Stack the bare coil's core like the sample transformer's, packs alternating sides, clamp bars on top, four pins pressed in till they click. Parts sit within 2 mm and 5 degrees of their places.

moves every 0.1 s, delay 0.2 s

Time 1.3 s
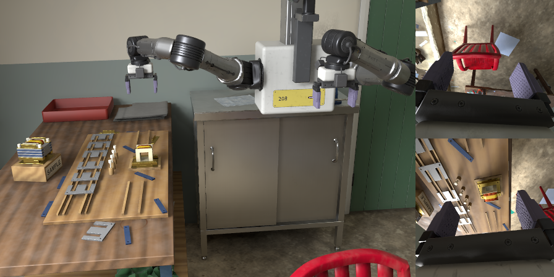C521 R431613678499600500600501507094e481564614 L591599566500600501600500508094e654587605

hold
B500500498
B500499494
B500498488
B500497481
B500496474
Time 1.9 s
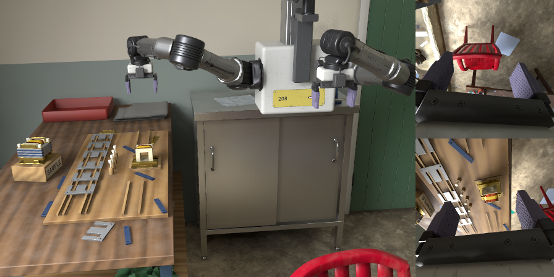C521 R431613680499600500600501506094e481564615 L589599566500600501600500507094e653587604

B500495468
B501493462
B501492457
B501491451
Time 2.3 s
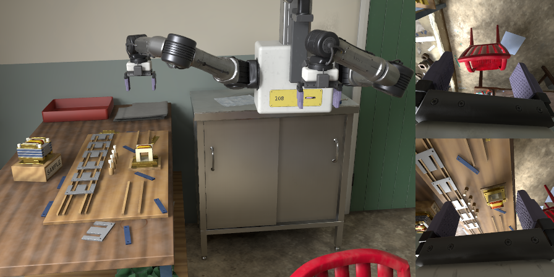C521 R427613694499600500600501497094e471564625 L574599566500600501600500497094e641587598

B501490446
B502489440
B503488435
B504486431
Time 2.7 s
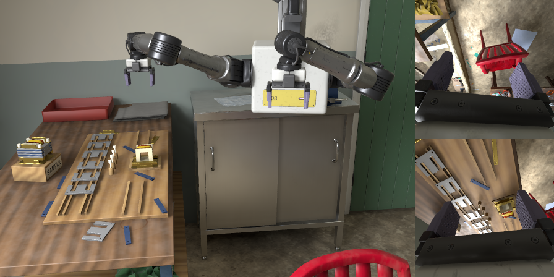C521 R423613718499600500598501482094e456564643 L550599569500600501598500482094e621587590

B505485428
B506484424
B507484420
B509483417
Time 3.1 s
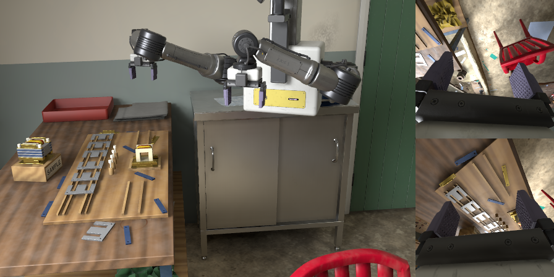C521 R424613748499600500593501462094e440564669 L517599577500600501593500462094e590587583

B511483414
B512482413
B513482411
B515483410
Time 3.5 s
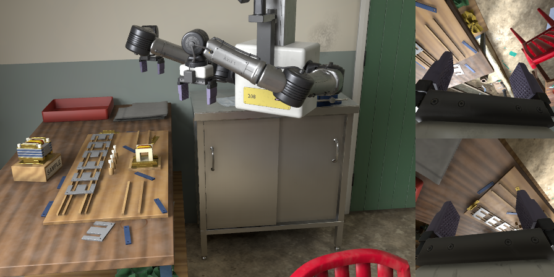C521 R430613778499600501582501443094e431564692 L485599591501600501583500444094e563587581

B516485410
B517485410
B518486410
B519488411
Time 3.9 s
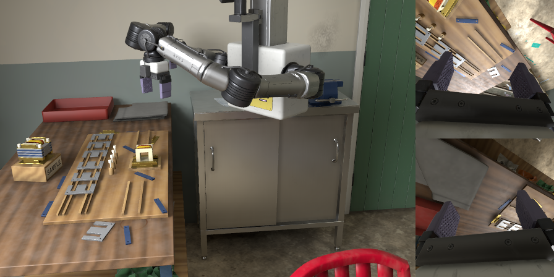C521 R445613809499600501565501424094e424564726 L450599614501600500566500425094e523587585

B519490412
B518491414
B518492416
B518493419
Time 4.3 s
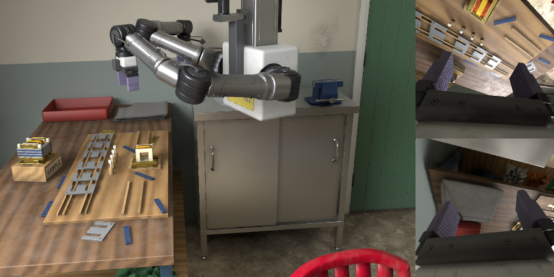C521 R470613835500600501541501409094e428564766 L420599646501600500542500409094e478587600

B517495422
B516497426
B515498429
B514498433
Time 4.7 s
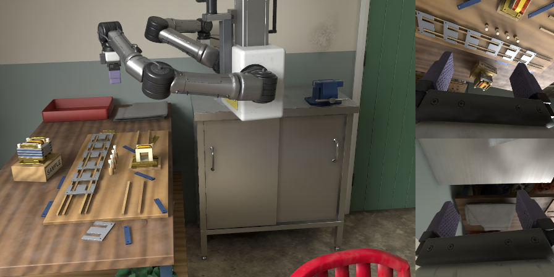C521 R495613848500600501520501402094e438564790 L404599675501600500520500402094e450587617

B513499438
B511500444
B509500449
B508501454
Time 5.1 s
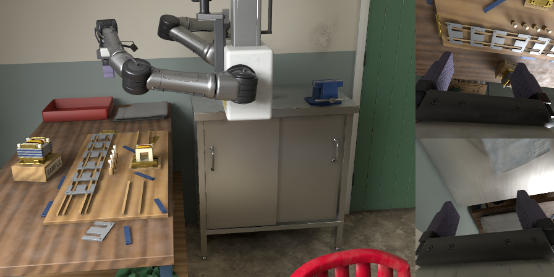C521 R515613853500600501504501400094e448564803 L397599697501600500504500400094e435587630

B507501459
B506501465
B505501472
B504501478
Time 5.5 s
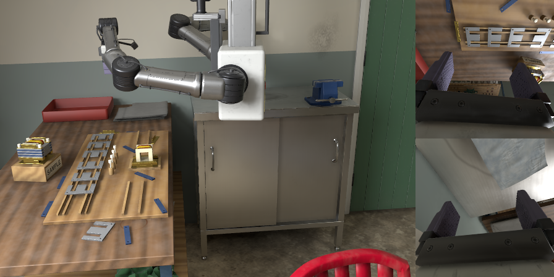C521 R532613853500600501491501400094e460564813 L395599714501600500491500400094e423587644

B503500484
B501500491
hold
hold
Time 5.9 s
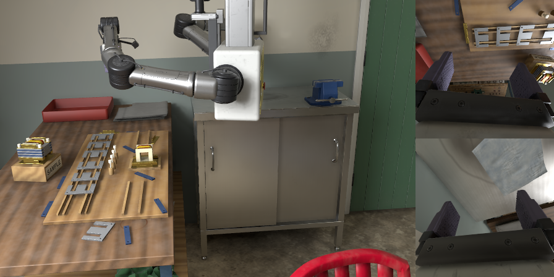C521 R540613853500600501485501401094e466564818 L395599722501600500485500401094e418587652

hold
hold
hold
hold
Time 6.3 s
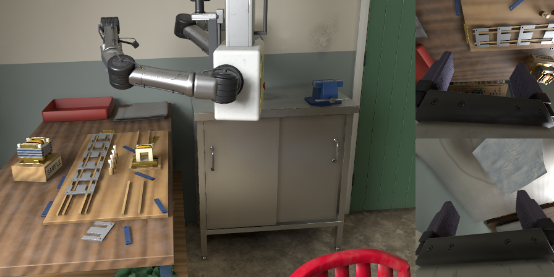C521 R540613853500600501485501401094e466564818 L395599722501600500485500401094e418587652

L498503493500498500460e499497491
L495506484500496500460e499493478
L491511473500490500460e499491466
L489514465500484500500e500491460
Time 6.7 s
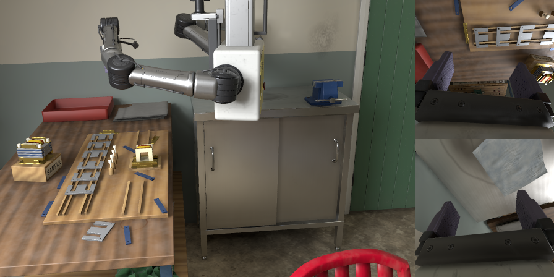C521 R540613853500600501485501401094e466564818 L395600720501600500487500401094e418586651

L486520458500479500460e502489453
L484524454500477500460e504493451
L484525450500476499460e505504451
L485524450500477499460e505512456
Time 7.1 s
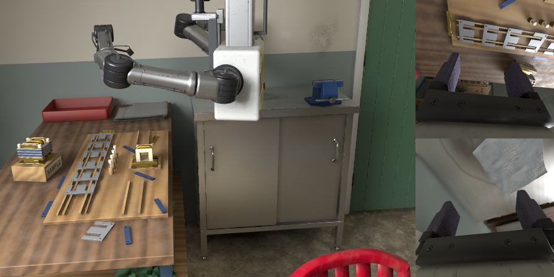C521 R540613853500600501485501401094e466564818 L389608703500600500515500401065e419582630

L484525451500477500460e506515459
L482526451500477500460e508514461
L482527452500478500462
L482527453500478500500
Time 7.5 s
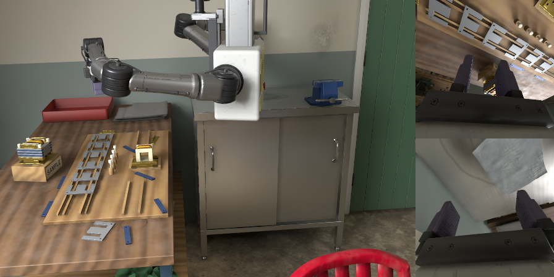C521 R540613853500600501485501401094e466564818 L384617685501600500543500410034e421586616

L483528453500478500500
L484527453500478500500
L485526453499478500500
L486526453500478500500e512510475
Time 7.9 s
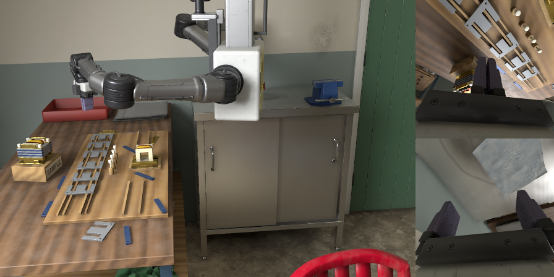C521 R540613853500600501485501401094e466564818 L377628665501600501569500428000e425592602

L486528453500478500500
L485527453500478501500
L483528452500478500500
L483529453500479500500
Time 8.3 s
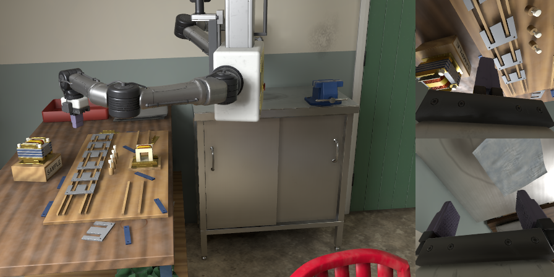C521 R540613853500600501485501401094e466565818 L371640646501600501588500453000e431597591

L484531454499479500500
L486532455499479500500
L486535457500479500500
L487536460500480501500
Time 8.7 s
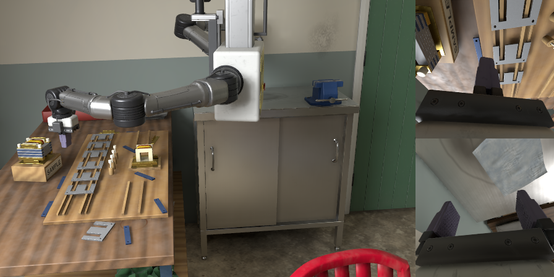C521 R540613853500600501485501401094e466565818 L364654624501600501599499485000e435605584

L489535467500484501500
L492532475500488501500
L495526485
L498520493499498500500
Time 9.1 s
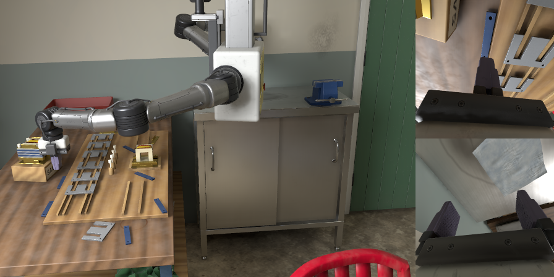C521 R540613853500600501485501401094e466565818 L360666611500600501600500508000e437610583

L499510498
L500504500
hold
hold
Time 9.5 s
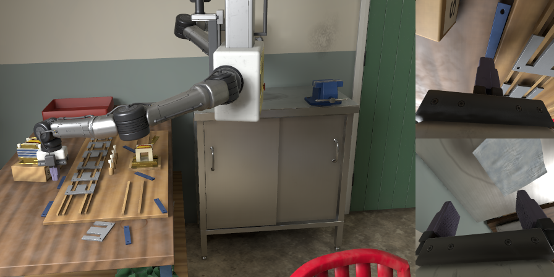C521 R540613853500600501485501401094e466565818 L360673608500600500599500511000e437614584

L500507500
L501514500501501500500
L501519500
L501518499500501500500
L499511496
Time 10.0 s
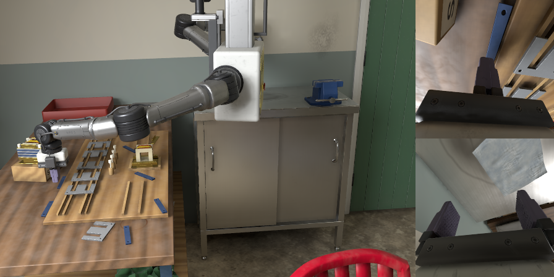C521 R540613853500600501485501401094e466565818 L360677608500600501599500510000e437616584

L499504491e502498499
L499503488
L500502488
L500502488
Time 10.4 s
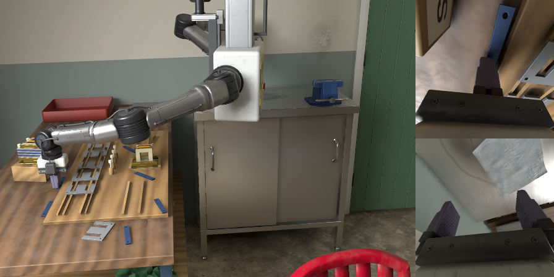C521 R540613853500600501485501401094e466564818 L359680606500600501600500510000e437616585

L500502486
L500502486
L499502487
L498502488
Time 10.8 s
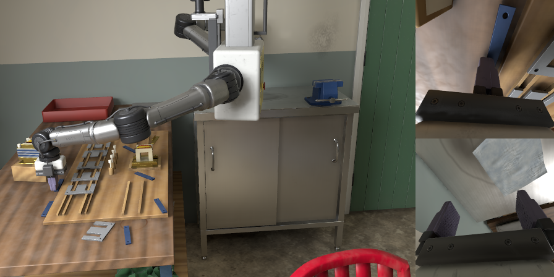C521 R540613853500600501485501401094e466564818 L359680602500600501600500510000e437616584

L497502489
L496502489
L496502490
L497501494
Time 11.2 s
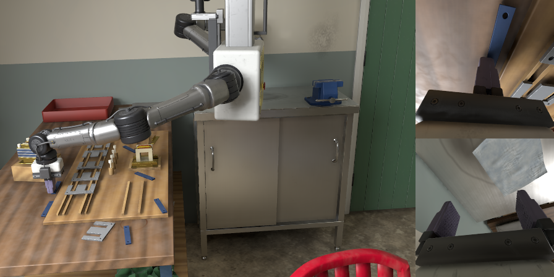C521 R540613853500600501485501401094e466564818 L358680596500600501600500510000e437616585

L499499497
L500495499
L501490498
L503487493
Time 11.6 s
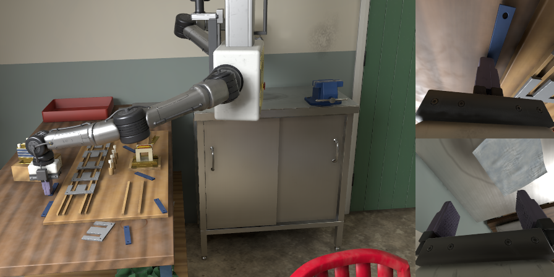C521 R540613853500600501485501401094e466564818 L357680594500600501600500510000e436616585

L505488487
L505489485
L504491489
L502494495
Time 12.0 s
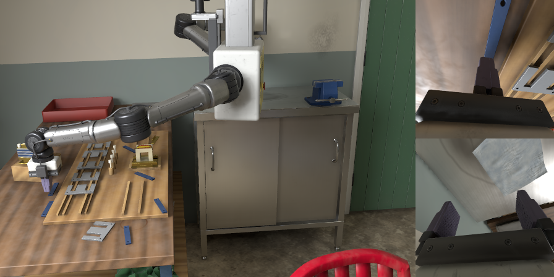C521 R540613853500600501485501401094e466564818 L358676591500600501600500510000e438615583

L500498499
hold
hold
L500504500500500500530
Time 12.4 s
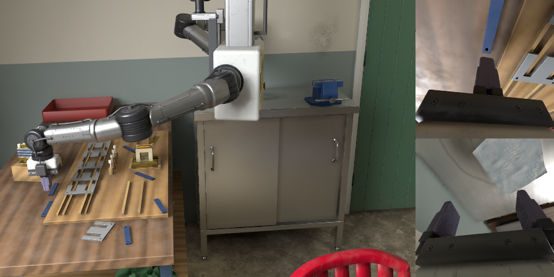C521 R540613853500600501485501401094e466564818 L359673588500600501600500510000e439613581

L501508500
L501511501
L501510501
L500510501
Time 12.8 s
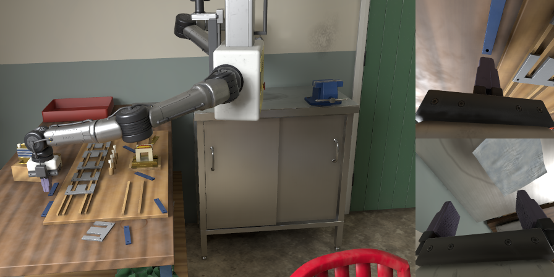C521 R540613853500600501485501401094e466564818 L359675588500600501600500510004e439615581

L500510501
L500510501
L500509500
hold
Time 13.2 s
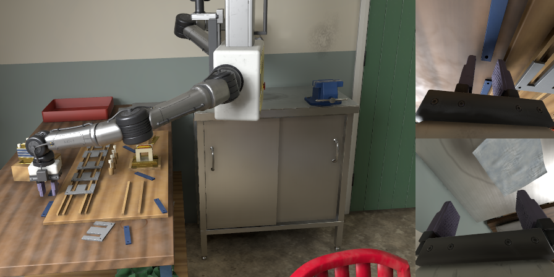C521 R540613853500600501485501401094e466564818 L359680589500600501600500510030e439617582

hold
L500500500
hold
L500500500500500500470
hold
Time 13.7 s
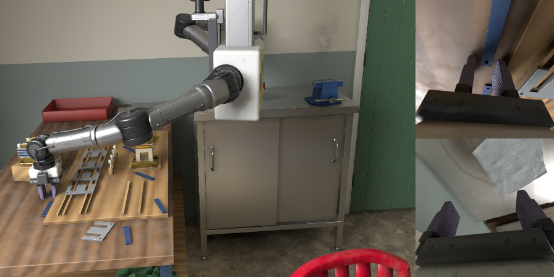C521 R540613853500600501485501401094e466564818 L359681589500600501600500510030e439617582

hold
hold
hold
hold
hold
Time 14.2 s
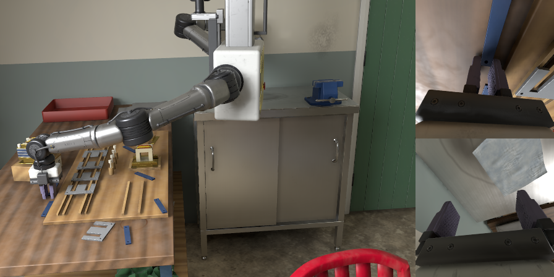C521 R540613853500600501485501401094e466564818 L359681589500600501600500510015e439617582

hold
L501494501e502493497
L502488503
L506483509500505500500
L511482519500511500500
L518478530500518500500
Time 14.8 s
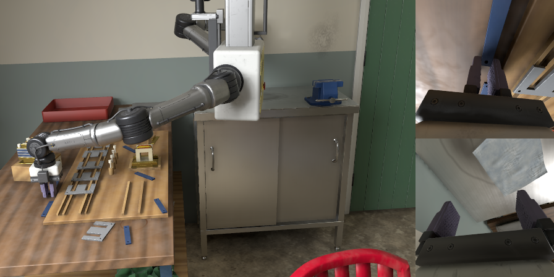C521 R540613853500600501485501401094e466564818 L360678590500600501600500509015e440614580

L524476538501523500500
L529475541501526500500
L531475542500527500500
L531475545500527499500e503488495
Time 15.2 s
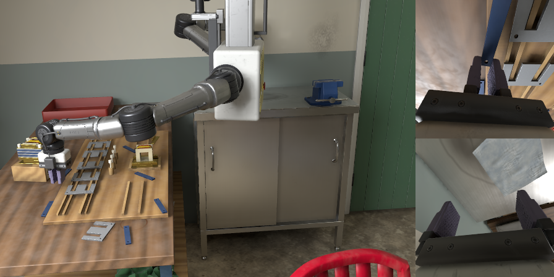C521 R540613853500600501485501401094e466564818 L368669603500600501598501482015e445611574

L530476547500527499500e501488498
L530478548501528499500
L531479547501528499500
L533482546500528499500
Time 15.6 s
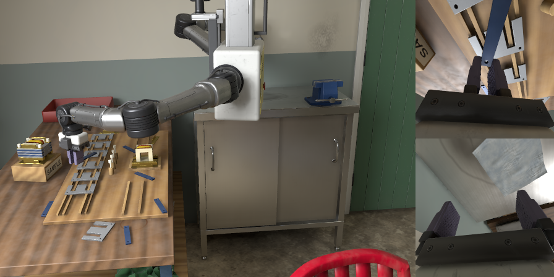C521 R540613853500600501485501401094e466564818 L380659621499600500584500446015e446606573

L534484544500529500500
L537488543500530500500e492496508
L539492542500530499500e490494510
L539500538500528499500e490499511
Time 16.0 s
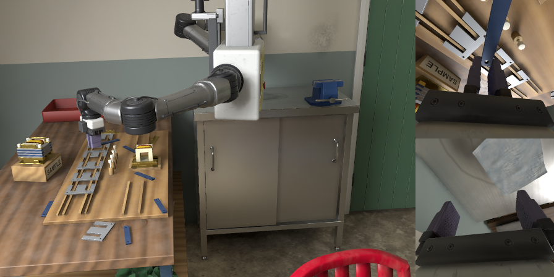C521 R540613853500600501485501401094e466564818 L393652640499600500556500417015e443605575

L537508533500526499500
L533519524501521499500
L529528515501516499500
L523535504500509499500
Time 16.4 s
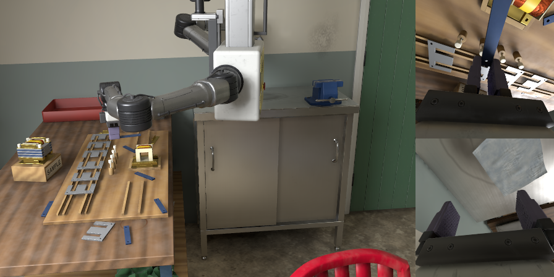C521 R540613853500600501485501401094e466564818 L407652653500600500525500403015e440605578

L518537497500504500500
L511531494
L507521494
L502510497
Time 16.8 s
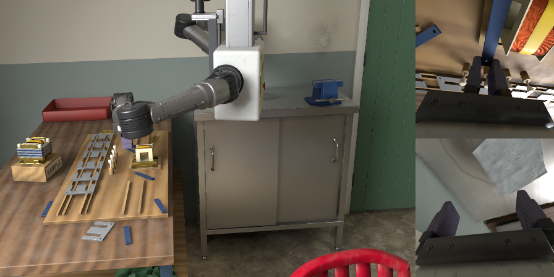C521 R540613853500600501485501401094e466564818 L418667656500600500509500400015e442613578

hold
hold
L500499500
hold
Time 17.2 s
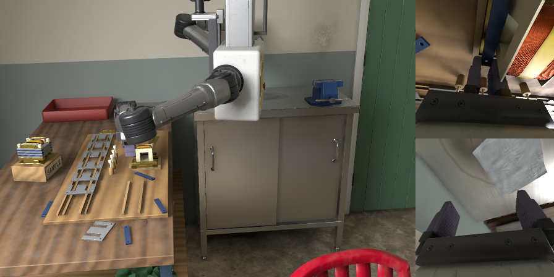C521 R540613853500600501485501401094e466564818 L419671655500600500509500400015e442614577

L502502499
L503505498
hold
hold
hold
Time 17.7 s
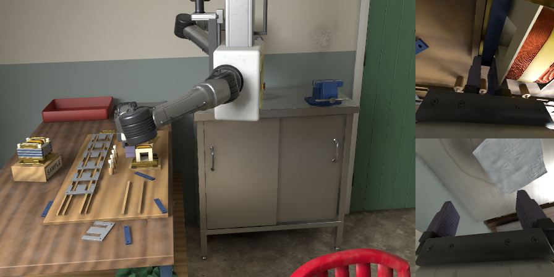C521 R540613853500600501485501401094e466564818 L419672654500600500509500400015e443614577

L500499501500500500540
L500499500500500500540
L500498500500500500540
L499497500500500500540
L498493500500500500540
L496488499500500500540
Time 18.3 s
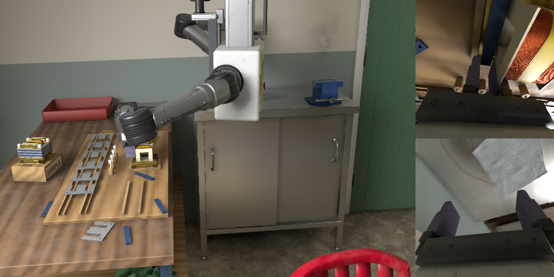C521 R540613853500600501485501401094e466564818 L419672655500600500509500400026e443614577

L490481493500500500540e502487495
L483476486500500500534
L475476475
L470481466
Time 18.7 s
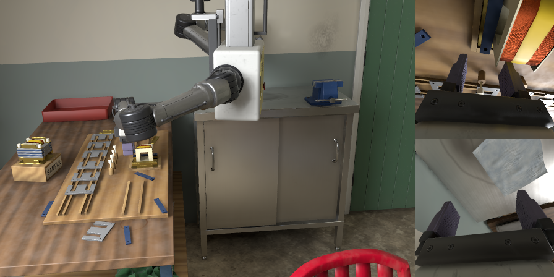C521 R540613853500600501485501401094e466564818 L416665652500600500509500400062e444610575

L468487461
L469491458
L470495456
L471499455
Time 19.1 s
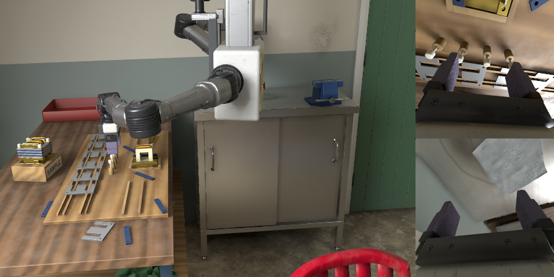C521 R540613853500600501485501401094e466564818 L403658636500600500509500400078e450607569

L470502456e509495492
L470504457
L470506456
L470509455
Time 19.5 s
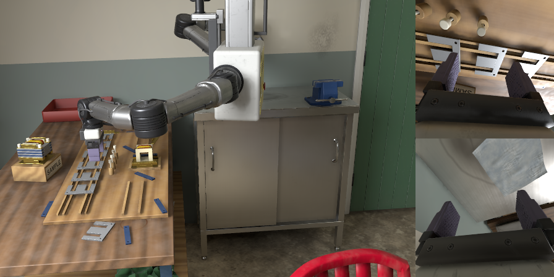C521 R540613853500600501485501401094e466565818 L391659618500600501509501400078e454605566

L470511456
L471513459
L475513464
L480513470
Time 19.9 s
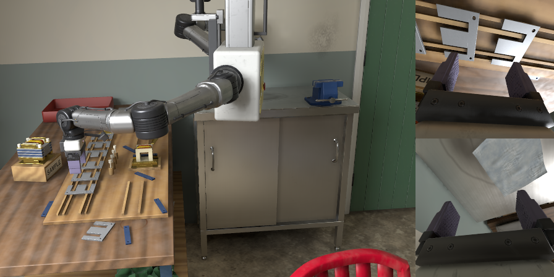C521 R540613853500600501485501401094e466565818 L381662601501600501509501400078e454606566

L487513480
L492512489
L496507496
hold
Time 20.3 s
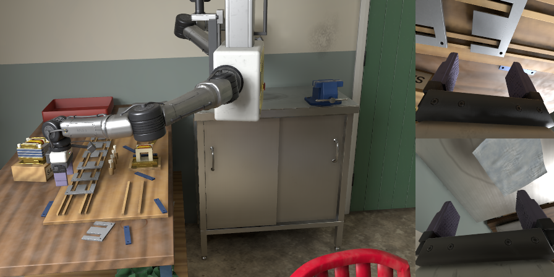C521 R540613853500600501485501401094e466565818 L374667590500600501509501400078e452609568

hold
hold
L500505500
L500510499
L499514499e496501503
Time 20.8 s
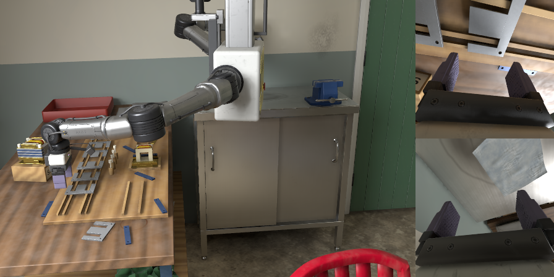C521 R540613853500600501485501401094e466565818 L373668590500600500509500400078e451609568

L499515500
L499513500500500500500
L500511500
L500505500
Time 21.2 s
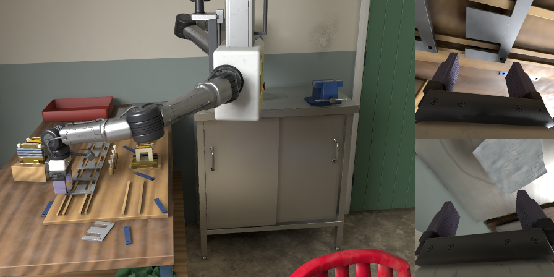C521 R540613853500600501485501401094e466564818 L373675589500600500509500400078e450611569

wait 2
L500500499500500500460
L500500500500500500460
L500500500500500500460
hold
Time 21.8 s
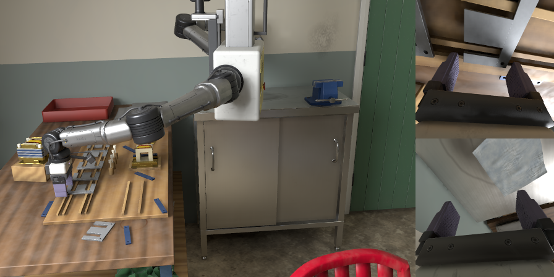C521 R540613853500600501485501401094e466564818 L373676589500600500509500400078e450611570

hold
hold
L500500500500500500460
L500500500500500500490
L500500500500500500490
